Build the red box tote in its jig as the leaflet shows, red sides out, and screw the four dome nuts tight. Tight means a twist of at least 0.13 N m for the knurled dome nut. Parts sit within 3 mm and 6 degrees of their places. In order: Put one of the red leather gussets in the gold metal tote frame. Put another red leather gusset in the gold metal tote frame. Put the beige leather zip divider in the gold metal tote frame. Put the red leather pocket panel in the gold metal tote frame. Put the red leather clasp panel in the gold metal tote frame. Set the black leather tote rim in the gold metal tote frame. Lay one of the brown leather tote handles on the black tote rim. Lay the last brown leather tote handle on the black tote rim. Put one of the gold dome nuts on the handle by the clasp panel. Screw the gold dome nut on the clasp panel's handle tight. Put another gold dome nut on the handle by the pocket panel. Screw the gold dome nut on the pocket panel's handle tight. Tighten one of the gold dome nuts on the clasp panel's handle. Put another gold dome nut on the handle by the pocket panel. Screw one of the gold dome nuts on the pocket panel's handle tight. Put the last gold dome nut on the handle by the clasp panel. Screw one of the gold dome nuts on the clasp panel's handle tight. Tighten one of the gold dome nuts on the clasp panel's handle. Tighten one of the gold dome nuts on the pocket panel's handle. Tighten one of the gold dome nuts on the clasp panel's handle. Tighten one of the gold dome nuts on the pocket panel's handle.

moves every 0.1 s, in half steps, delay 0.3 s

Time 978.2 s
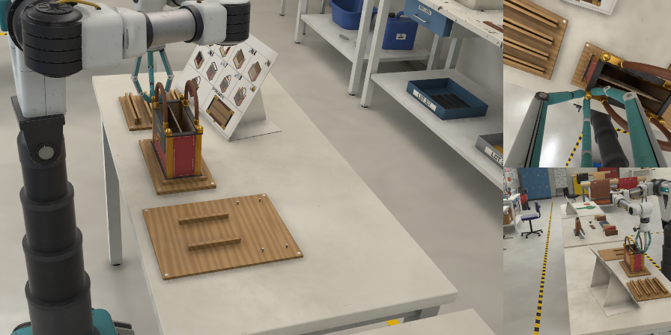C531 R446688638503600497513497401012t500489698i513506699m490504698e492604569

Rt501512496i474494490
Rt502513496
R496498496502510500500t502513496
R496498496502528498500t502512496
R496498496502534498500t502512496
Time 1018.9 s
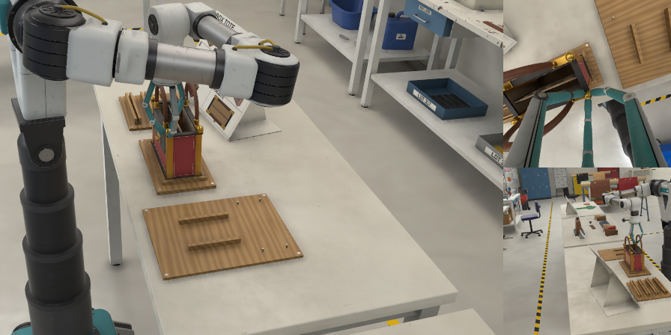C531 R462688590501600510441508420012t500488698i512507699m492507698e515612517

hold
R498500500500518502500
R496500502500534502500
R498500502500534502500i477491491m512486494
hold
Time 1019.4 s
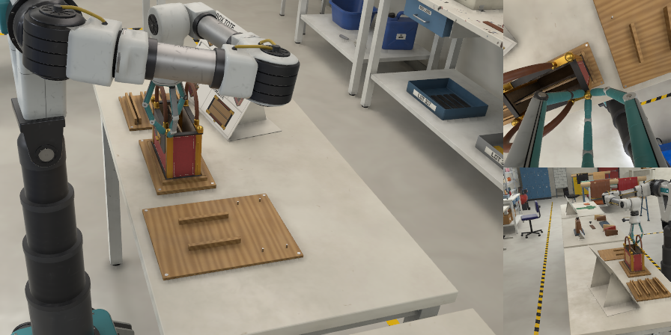C531 R462688590501600510440508420012t500488698i512507699m492507698e515612517

hold
R496498500500504500500i476493491m511484493
hold
hold
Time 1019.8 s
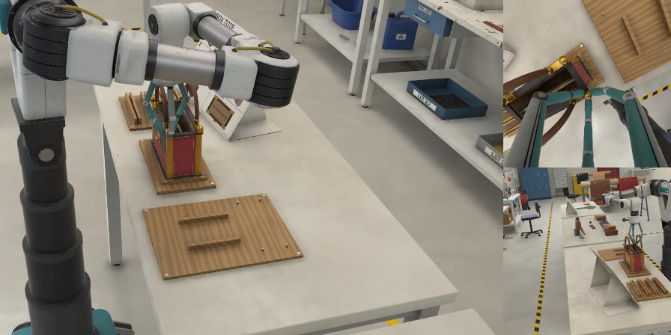C531 R462688590501600509429508430012t500487698i513506699m492508698e515613517

Rt501513496i478495492m512482493
R496498502500502500500
R496498502500516502500
R496500504500534502500
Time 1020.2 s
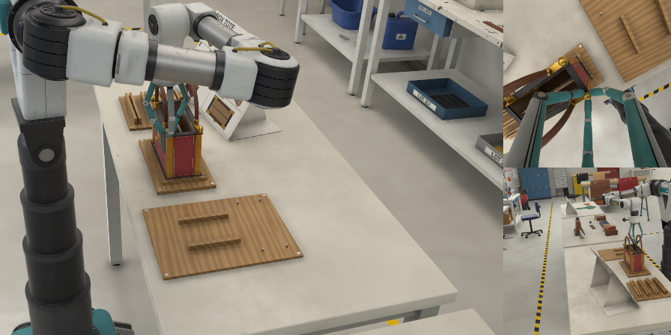C531 R462688590501600509428507431012t500487698i512505699m491508698e515613517

R496500502500534502500
R496500504500524502500t501510496i482496493m511488494
R496498502500512500500t500504499i493499498m503494498
Rt500499500i500501500m499500500
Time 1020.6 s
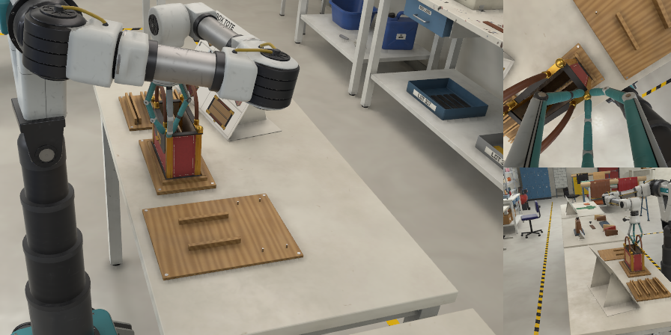C531 R462688589501600509421507439012t500487698i512505699m491508698e515614517

R496498502i500502500
Rt500498500i500503500m497500500
Rt500498500i501503500m497500500
Rt500495500i504504500m494502500
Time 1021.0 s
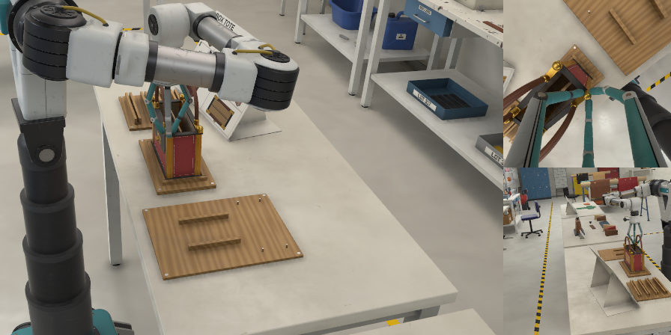C531 R462688589502600509417507445015t500486698i514504699m491509698e514614517

Rt500495501i505505500m494502501
Rt500496501i503504500m494502501
Rt500498501
hold
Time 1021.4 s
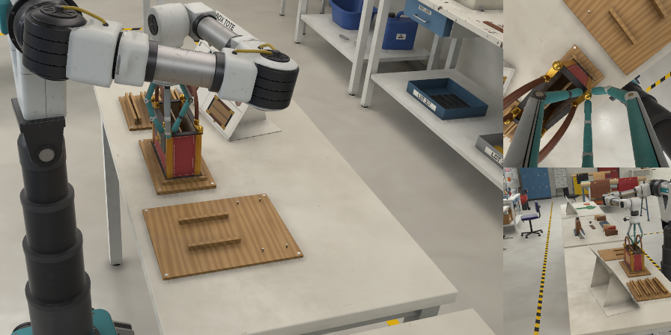C531 R462688589502600509417507445023t500482698i517508699m486510698e514614517

Rt500499500m499500500
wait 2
R498496500t500502500i498499500m502498500
R498490500t500507498i493496498m507495498
R498482500t500502500i498499500m502499500
R498474498t500498501i501501501m498501501
R502468498500494500500t500496501
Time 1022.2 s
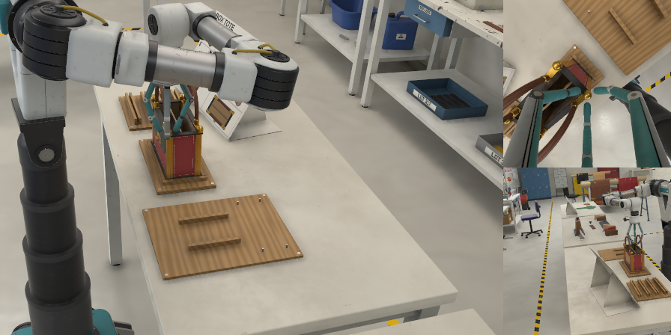C531 R462688589502600509417507445030t500479699i519511699m482511699e514614517

R508462493500486500500
R521466489500474500500i501500500
R535472484500466500500
R547482483500462500500
